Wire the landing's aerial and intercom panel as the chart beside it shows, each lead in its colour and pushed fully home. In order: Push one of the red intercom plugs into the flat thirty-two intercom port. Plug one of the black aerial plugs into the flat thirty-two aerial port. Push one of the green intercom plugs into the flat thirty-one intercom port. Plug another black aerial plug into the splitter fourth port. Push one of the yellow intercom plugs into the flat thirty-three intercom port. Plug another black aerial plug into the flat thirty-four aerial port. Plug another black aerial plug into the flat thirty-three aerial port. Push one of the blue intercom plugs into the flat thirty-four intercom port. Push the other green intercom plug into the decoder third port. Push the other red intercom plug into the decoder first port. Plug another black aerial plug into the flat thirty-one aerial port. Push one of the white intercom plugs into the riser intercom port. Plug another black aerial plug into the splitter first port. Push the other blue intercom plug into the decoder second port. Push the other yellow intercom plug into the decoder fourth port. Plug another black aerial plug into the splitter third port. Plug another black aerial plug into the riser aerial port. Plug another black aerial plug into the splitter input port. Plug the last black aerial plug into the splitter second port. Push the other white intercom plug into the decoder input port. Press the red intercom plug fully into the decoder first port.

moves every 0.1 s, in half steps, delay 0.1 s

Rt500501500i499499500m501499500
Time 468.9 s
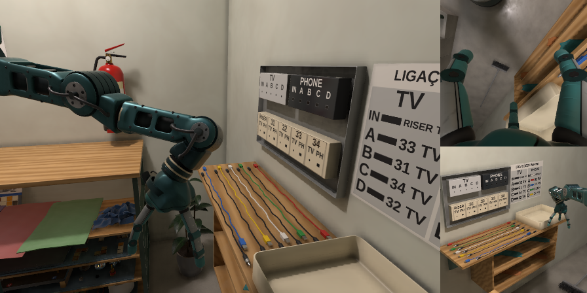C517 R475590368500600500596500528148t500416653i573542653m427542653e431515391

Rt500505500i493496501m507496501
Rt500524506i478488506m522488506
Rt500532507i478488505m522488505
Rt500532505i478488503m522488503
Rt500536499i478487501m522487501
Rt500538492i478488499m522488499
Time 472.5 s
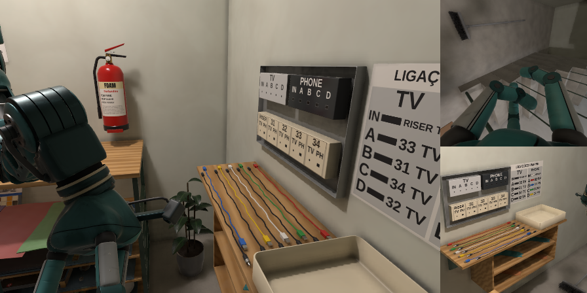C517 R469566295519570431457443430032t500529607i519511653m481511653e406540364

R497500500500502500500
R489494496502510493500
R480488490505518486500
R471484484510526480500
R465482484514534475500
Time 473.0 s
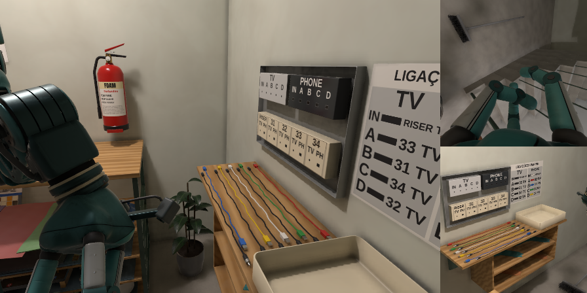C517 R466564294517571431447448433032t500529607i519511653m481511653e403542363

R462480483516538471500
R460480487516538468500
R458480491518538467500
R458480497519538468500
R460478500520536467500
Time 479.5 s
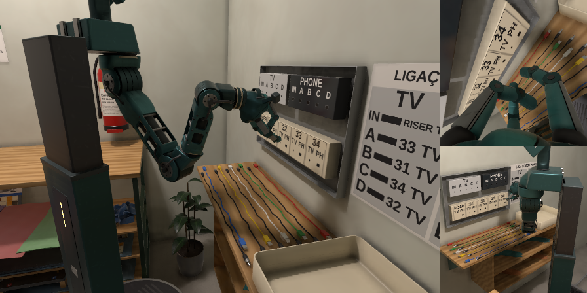C517 R543549438567572518431570482032t500529607i519511653m481511653e466577444

hold
hold
hold
hold
hold
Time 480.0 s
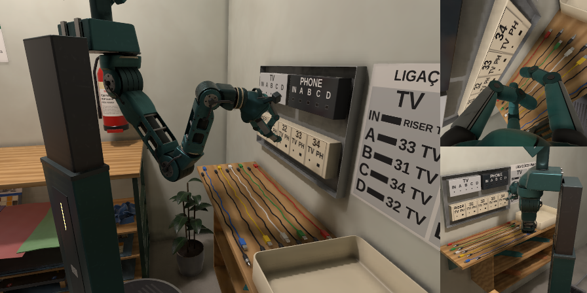C517 R543549439567572518431570482032t500529607i519511653m481511653e466577444

R509520496501500492500
R518544487503502480500
R523566480504508472500
R526578475505516466500
R526590471508524467500
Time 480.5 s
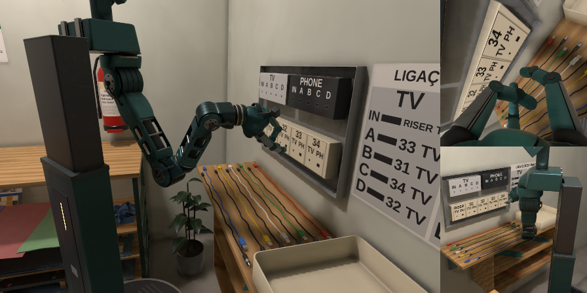C517 R549561435580558515443581487032t500529607i519511653m481511653e454588452

R526596468507532470500
R526596468506538475500
R524592469506542481500
R526588471504546489500
R527584472502548496500
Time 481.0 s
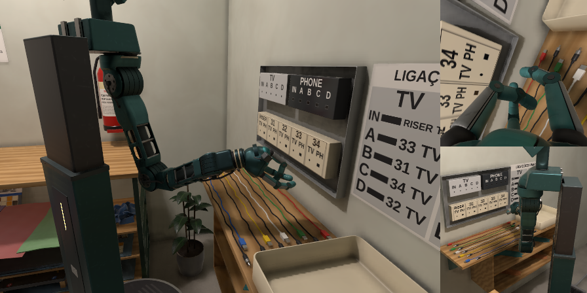C517 R556585426590541488460591508032t500529607i519511653m481511653e441596465

R526570478501542502500
R520546487502528503500
R512518496
R504504499500504500500
hold
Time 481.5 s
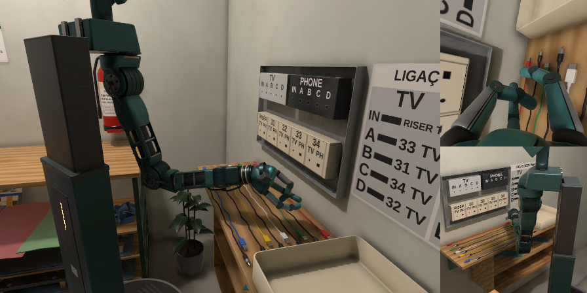C517 R560595422586542470462591518032t500529607i519511653m481511653e443596467

hold
hold
R507510500498508501500
R516522498497518502500
R522534496498530507500
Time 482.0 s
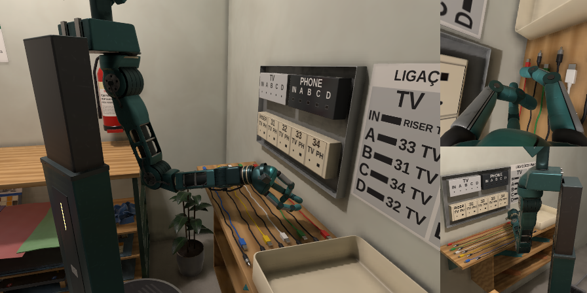C517 R561597422583542464462591519032t500529607i519511653m481511653e444595468

R522542493500538513500
R527548492506540521500
R534546492509538526500
R545540496516532528500
R548534501523522528500
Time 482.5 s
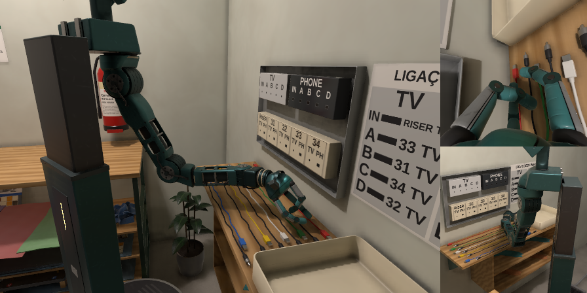C517 R569609419559558444456581538032t500529607i519511653m481511653e462588470

R544522505524512522500
R534512505521506514500
R521504504512502506500
hold
hold
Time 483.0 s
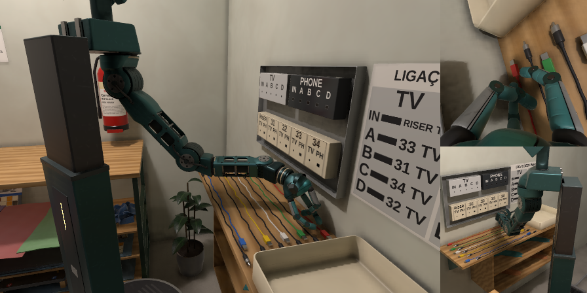C517 R576613420548572450450570551032t500529607i519511653m481511653e474579469

hold
R513500490
R524502479503500500500
R526510478
R518522484502498499500
R510528493
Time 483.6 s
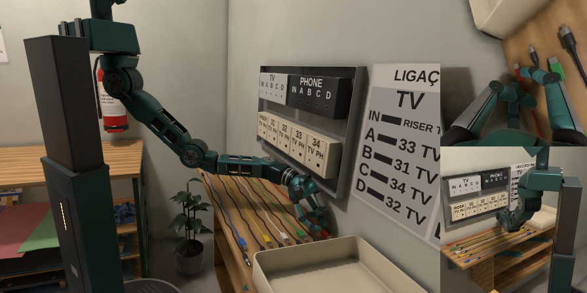C517 R580615417548572451450569552032t500529607i519511653m481511653e480573466

R503526498
R500516500
hold
Ri502501500
Ri503501501m498501501
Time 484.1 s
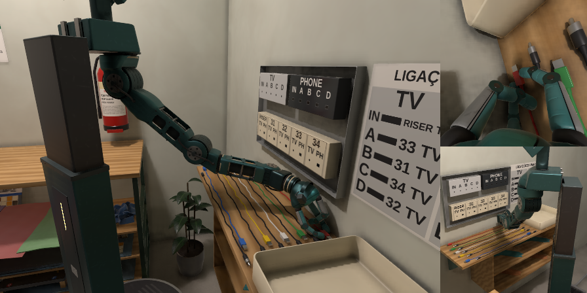C517 R581618416549572451450570551031t500529607i518510652m482510652e481571466

Ri503502501
Ri489494499m512493498
Ri488493498m512493497
Ri490494498m511494498
Ri494498499m508497498
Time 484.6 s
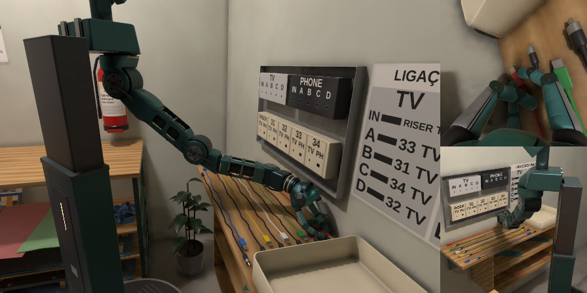C517 R581619416549572451450569552024t500529607i514508653m486508653e481571465

Ri495498498m508497497
Ri495498498m508497496
Ri495498498m508497496
Ri495498499m508497497
Ri496498499m508497497
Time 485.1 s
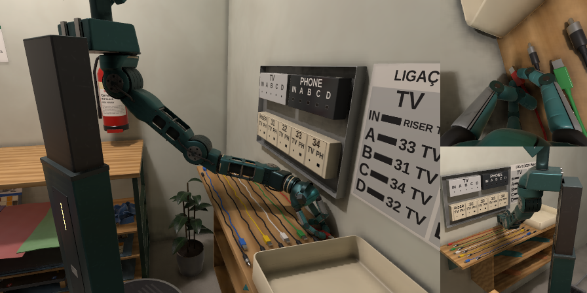C517 R581618416549572451450569551024t500529607i514508654m486508653e481571465

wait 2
R499496498
R498484497
R492468496
R482460496
R469464496
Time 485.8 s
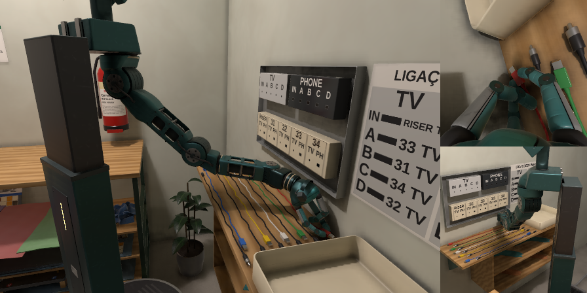C517 R580614416549572451450569552025t500529607i515509654m487508653e478575466

R465470494i494496497m506497497
R476482495
hold
hold
hold
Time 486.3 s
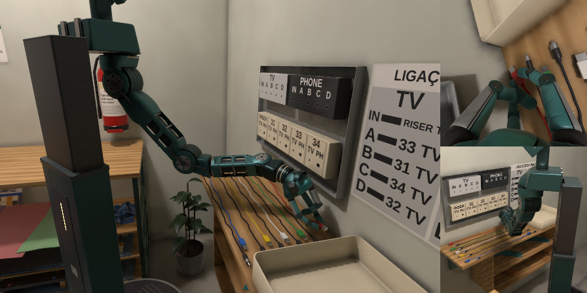C517 R574609415549572451450569552024t500529607i515509654m487508653e472580466

R491494502494496492500
R480488503488490481500
R463482508485480474500
R455472516484472469500
R448464527486466468500
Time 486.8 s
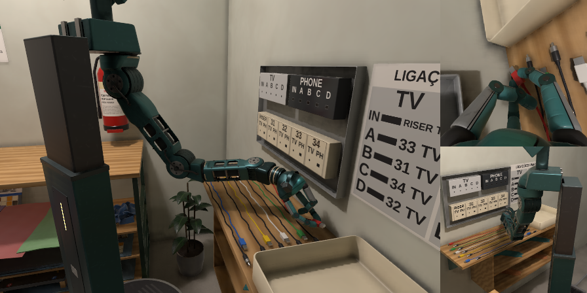C517 R570606416563560451455580541025t500529607i515509654m487508653e458589467

R444456539487460470500
R442450553488456474500
R445446564490454480500
R451444572492452486500
R456444575492452493500
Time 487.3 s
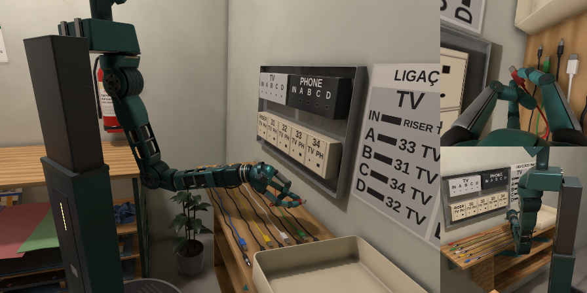C517 R556593430589539475464592517024t500529607i515509654m487508653e437598470

R460442583492452499500
R463440590491452504500
R469440596488450511500
R475442594486452515500
R487444590484454522500
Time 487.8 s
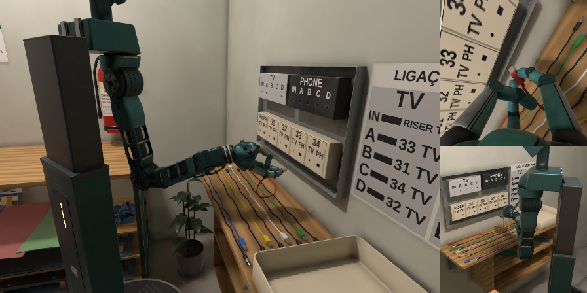C517 R547578454590542510459591492024t500529607i515509654m487508653e434598470

R500448587482460529500
R516458575481470534500
R528468561482482536500
R530478540484492532500
R526486525488500524500
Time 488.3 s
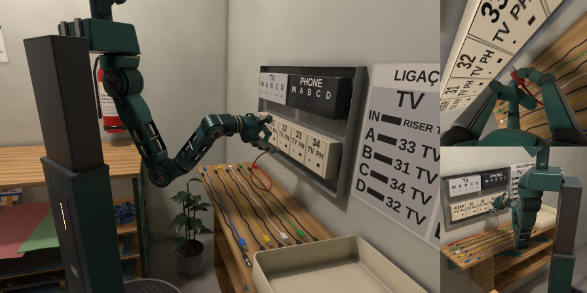C517 R549568473570567524441573466024t500529607i515509654m487508653e457590466

R517492512494502515500
hold
hold
hold
R508502504497500502500
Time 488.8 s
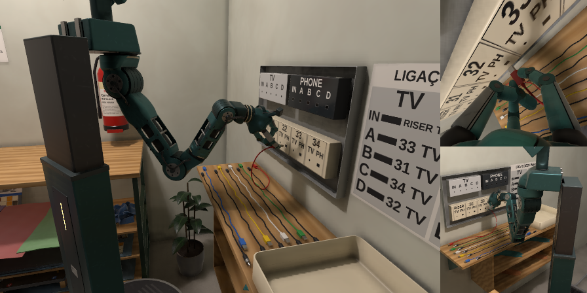C517 R552567475564574520435566463024t500529607i515509654m487508653e463587467

R514502509493502508500
R512500509
hold
hold
hold
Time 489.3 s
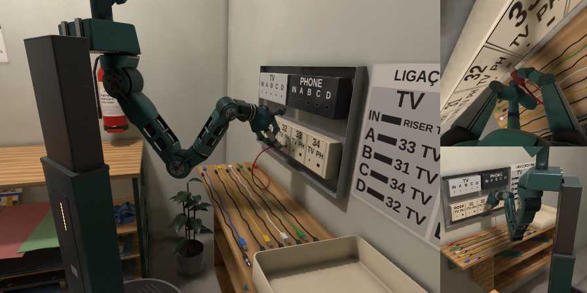C517 R554567477561577518432563462024t500529607i515509654m487508653e466585468

hold
R502500499
R502500499501500502500
R504500499
R506500501
